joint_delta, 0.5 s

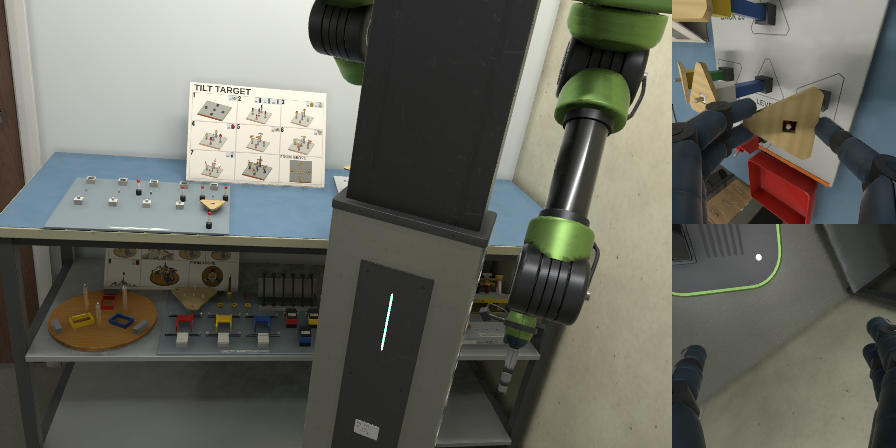R joints 0 -47 123 0 -104 0, 129 -221 758, 21 0 -98, 98 0 21, 126, tips 0 -75 146, 12 74 147, -12 74 147. L joints -11 48 50 4 -95 129, 687 157 961, -26 51 -82, 37 -73 -57, 47, tips 0 33 145, 12 -30 147, -12 -32 147. Torso joints 653. Base. Camera -975 -148 1509, 86 28 -42, 36 -93 12

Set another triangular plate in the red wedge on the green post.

Ri500500500m500500500 L502492510500498498486t500494499i500507498m500506499 B500500500
